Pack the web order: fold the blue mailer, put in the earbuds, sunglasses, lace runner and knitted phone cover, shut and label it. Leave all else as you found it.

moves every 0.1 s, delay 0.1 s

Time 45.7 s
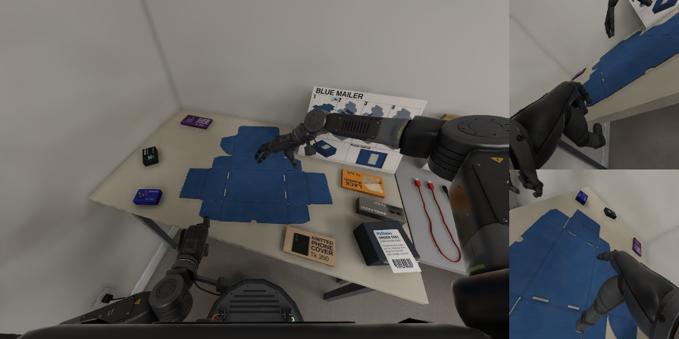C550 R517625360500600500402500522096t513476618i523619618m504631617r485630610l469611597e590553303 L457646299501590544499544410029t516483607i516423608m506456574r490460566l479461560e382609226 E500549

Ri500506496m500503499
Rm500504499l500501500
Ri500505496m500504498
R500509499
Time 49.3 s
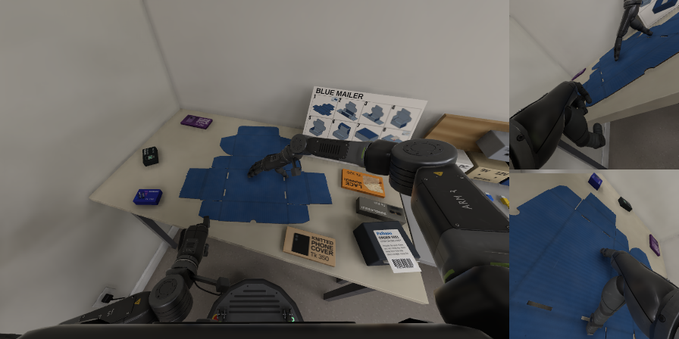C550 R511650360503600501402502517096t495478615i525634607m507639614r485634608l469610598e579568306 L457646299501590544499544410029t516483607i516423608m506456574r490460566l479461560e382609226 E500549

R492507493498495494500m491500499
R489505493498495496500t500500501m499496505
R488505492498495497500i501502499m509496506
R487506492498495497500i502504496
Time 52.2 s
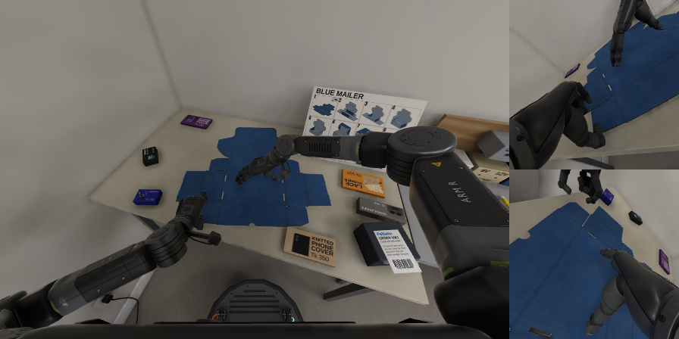C550 R500645350506600500401506509096t496478615i524632609m504641613r485634608l469610598e577561307 L451642319501596529495529404029t516483607i516423608m506456574r490460566l479461560e379605243 E500549

R504496479501509504500e514482496 L490495534492502501500
R504497479501509504500e511481497 L491497534492502500500
R504498479501509504500e507480498 L490497534492502500500
R504497480501508503500e503480499 L490498533493502500500
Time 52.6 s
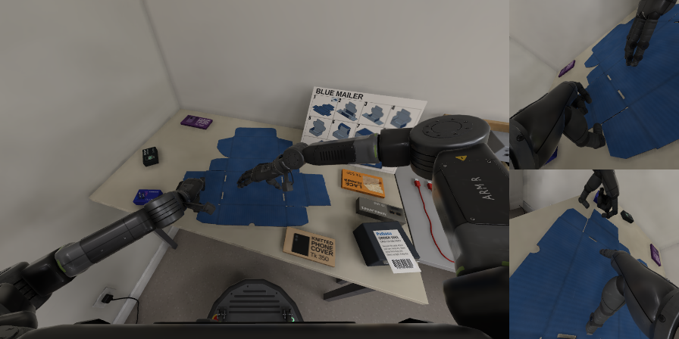C550 R502644342500600502402500521096t496478616i524632609m504640614r485634608l469610598e583554306 L446641333501599517492517402029t516483607i516423608m506456574r490460566l479461560e379601255 E500549

R503496483500507503500e501479499 L492499528494502501500
R504498485500506503500e501486499 L494501523495501501500
R502498482500506503500e511501495 L493502524495501501500
R502498479500507503500e529527486 L491503529494502501500
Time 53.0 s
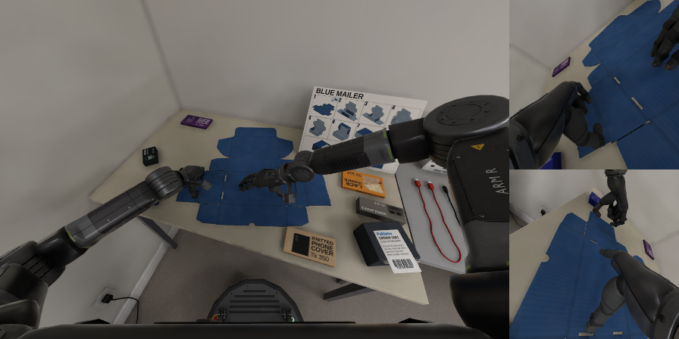C550 R503643335496600503405495531096t496478616i524632609m504640614r485634608l469610598e584546305 L443641345501600508490508401029t516483607i516423608m506456574r490460566l479461560e381598263 E500549

R503499481501508503500e534540481 L491503533493502501500
R506502486501507503500e528537481 L492504533493502501500
R504503487501506503500e519530484 L491505534493502501500
R503504487501505502500e515524486 L490505534493502501500
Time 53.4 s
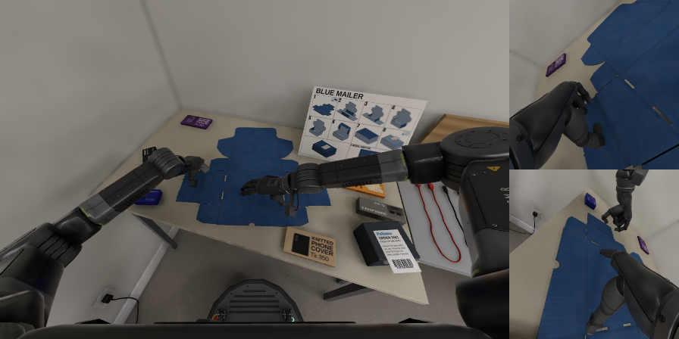C550 R504643328492600504409491540096t496478616i524632609m504640614r485634608l469610598e595558299 L438643358500600498487498401029t516483607i516423608m506456574r490460566l479461560e386596273 E500549

R502508489501504502500 L492506527494501500500
R501515493 L495508514
R501516497 L498510503
L500511499501500501500
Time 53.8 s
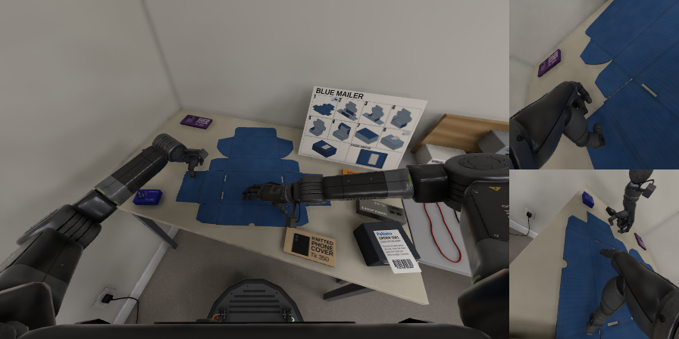C550 R504647324490599505411489545096t496478616i524632609m504640614r485634608l469610598e600567294 L435646368499599489485489402029t516483607i516423608m506456574r490460566l479461560e393594281 E500549

R500502499t498501500 L500512499
R501502499500500500500t495503499 L500512499
Rt494504499 L499509497
R501501500t495505500 L497504493500498500500
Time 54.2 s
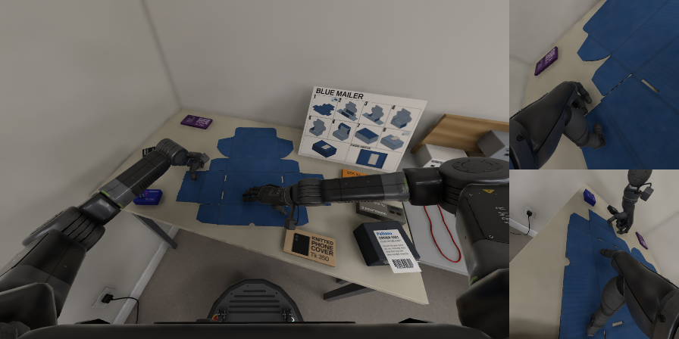C550 R504649324491599505411489545096t494478615i524633609m504640614r485634608l469610598e599569294 L435651369499599489485489402029t516483607i516423608m506456574r490460566l479461560e394596281 E500549

Rt500504502 L495501489500496500500
L492500485500495500500
L491500482499495500500
L489500479499494500500
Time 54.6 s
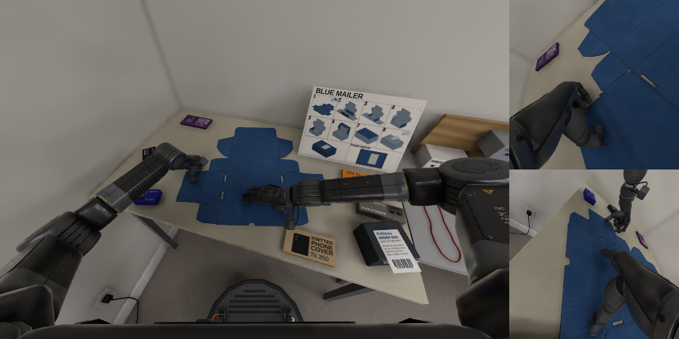C550 R504649324491599505411489545096t491479614i524633608m504640614r485634608l469610598e599569294 L433652365499599490489490401029t516483607i516423607m506456574r490460566l479461560e391597278 E500549

L488501476499493500500i500501500
L488501474500492500500
L490500474500492501500
L490500474499493501500
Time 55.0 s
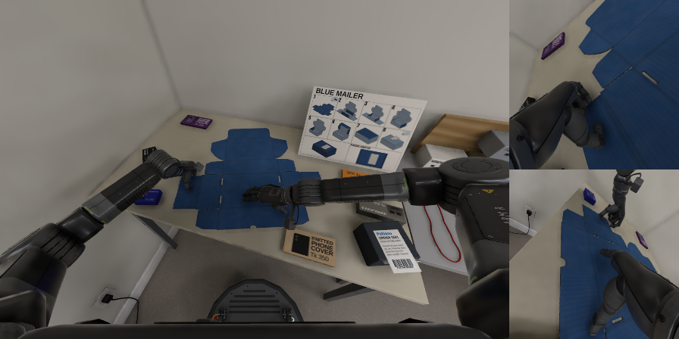C550 R505649324491599505411489545096t490479614i525633608m504640614r485634608l469610598e599569294 L429652357500600490498490401029t516483607i516423607m506456574r490460566l479461560e385597271 E500549

L491500475499493500500
L492500476499493500500i500501501
Rt501503502 L494500477499493500500
L494500480499494500500
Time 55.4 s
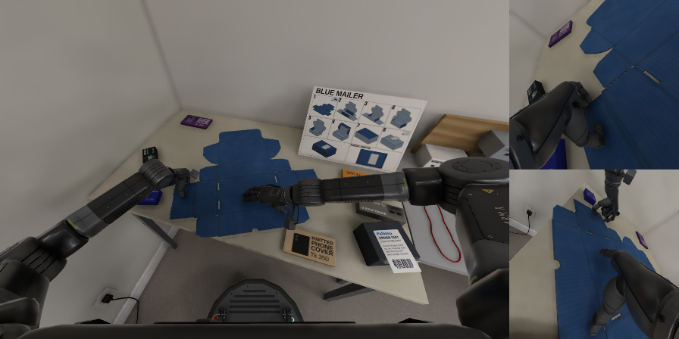C550 R505649324491599505411489545096t490479614i525633608m504640614r485634608l469610598e599569294 L425652348501599490508490401029t516483607i516423607m506456574r490460566l479461560e381597264 E500549

L496500483499496500500
L497501486499497500500
L498501490499498500500i500501500
hold
